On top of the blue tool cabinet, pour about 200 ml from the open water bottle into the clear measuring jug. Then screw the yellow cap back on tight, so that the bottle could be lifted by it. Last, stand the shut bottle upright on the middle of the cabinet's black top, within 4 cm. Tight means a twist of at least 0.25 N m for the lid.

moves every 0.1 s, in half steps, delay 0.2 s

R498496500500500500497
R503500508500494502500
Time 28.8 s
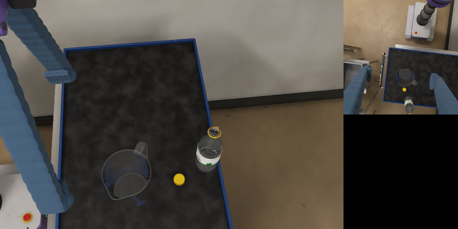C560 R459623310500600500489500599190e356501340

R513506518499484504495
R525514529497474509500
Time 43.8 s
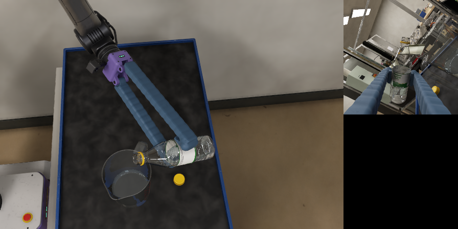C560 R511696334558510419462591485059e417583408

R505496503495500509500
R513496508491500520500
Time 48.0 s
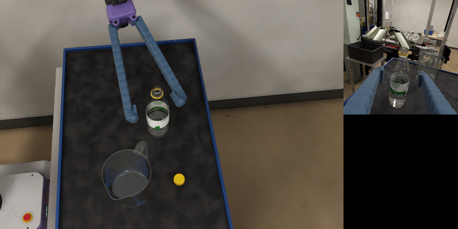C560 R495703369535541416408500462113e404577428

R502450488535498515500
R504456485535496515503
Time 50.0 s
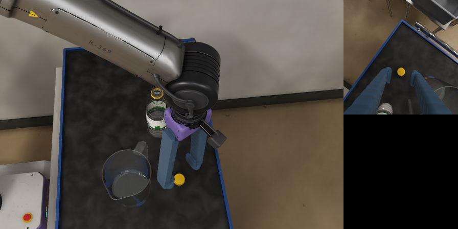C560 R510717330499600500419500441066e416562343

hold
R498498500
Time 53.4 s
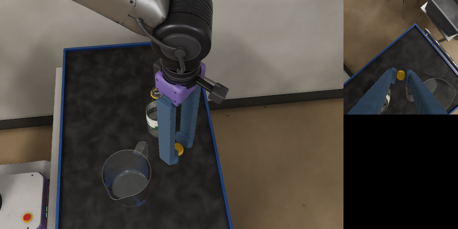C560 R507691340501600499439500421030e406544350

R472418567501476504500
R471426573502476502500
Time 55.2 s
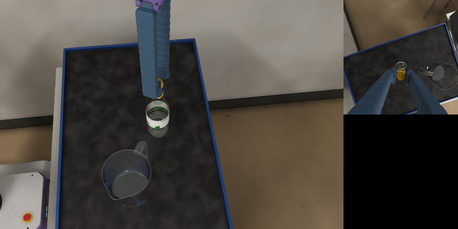C560 R495674370500600500468500405030e394529366

R496518501
R498512500
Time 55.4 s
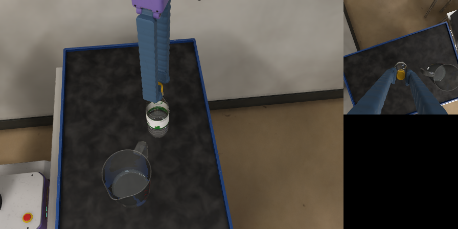C560 R495677370500600500468500405030e395530366

R498506498
hold
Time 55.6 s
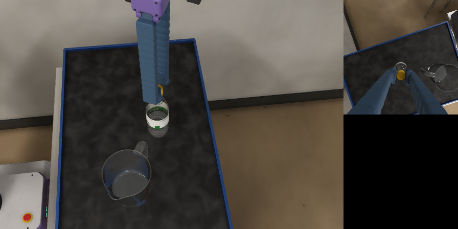C560 R495679370500600500468500405030e395530366

hold
R498510500500516500500
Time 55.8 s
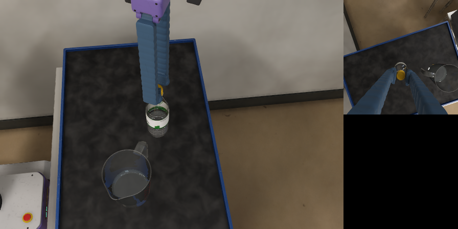C560 R495679370500600500468500405030e396531366

R498516500500534500500
R498516500500556500500
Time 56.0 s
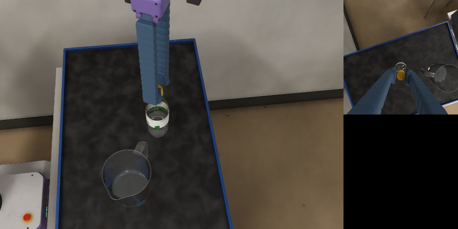C560 R495679370500600500467500406030e396530366

R498516500500572500500
R498516498500580500500
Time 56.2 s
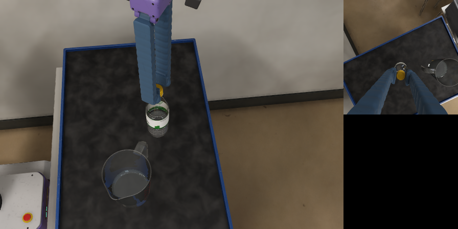C560 R495679370500600500446500416030e396531366

R498516498500582500500
R498516498500584500500
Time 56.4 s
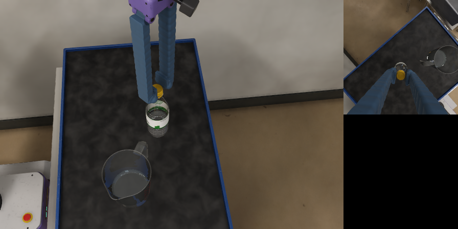C560 R495679370500600500429500430030e396531366

R498516500500582500500
R498516500500582500500
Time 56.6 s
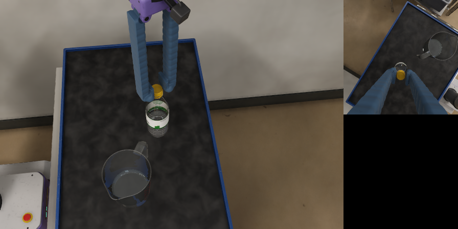C560 R495679370500600500408500462030e396531366

R498516498500584500500
R498516498500584500500
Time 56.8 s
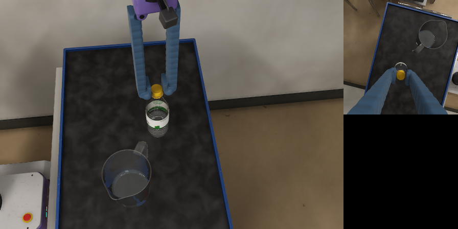C560 R495679370500600500400500491030e396531366

R498516498500582500500
R498516498500582500500
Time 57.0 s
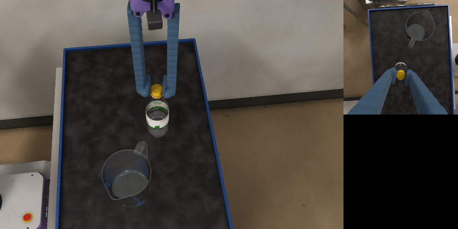C560 R495679370500600500403500522030e396531366

R498516498500582500500
R498514498500582500500
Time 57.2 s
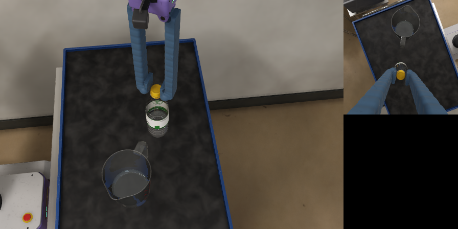C560 R495679370500600500410500543030e396531366

R498514498500582500500
R496514499500584500500
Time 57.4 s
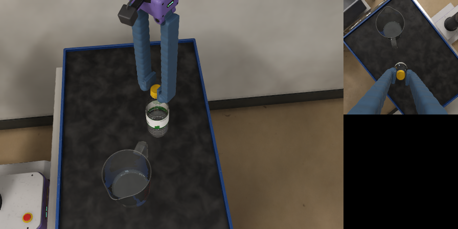C560 R495679370500600500427500568030e396531365

R496514499500582500500
R498514500500582500500
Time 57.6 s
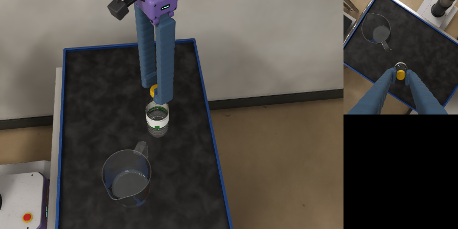C560 R495679370500600500459500591030e396531365

R498514500500582500500
R496514499500582500500
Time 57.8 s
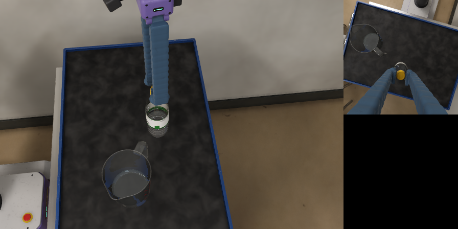C560 R495679370501600500481500598030e396531365

R496514499500582500500
R496514499500582500500
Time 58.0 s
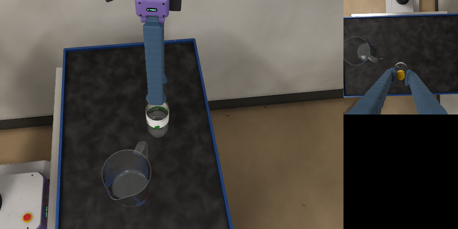C560 R495679370500600500511500599030e396531365

R498514500500582500500
R496512501500582500500
